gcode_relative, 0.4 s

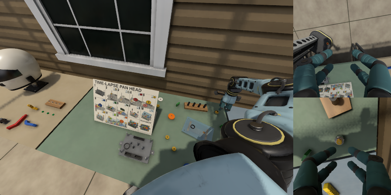R 231 -733 75, -12 -7 -99, 49 -87 0, 24, tips 19 -20 131, 19 20 131, -19 20 131, -19 -20 131. L 235 471 372, 0 0 -100, 82 57 0, 40, tips 19 28 131, 19 -28 131, -19 -28 131, -19 27 131. Base. Head -30 48. Camera 119 -40 677, 58 -33 -74, -50 -87 0

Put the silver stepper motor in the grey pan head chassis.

T1 G91 G1 X-3.2 Y5.3 Z-34.1 A0.0 B0.0 C0.0 S24.1
T2 G91 G1 X0.0 Y0.0 Z0.0 A0.0 B0.0 C0.0 S40.4
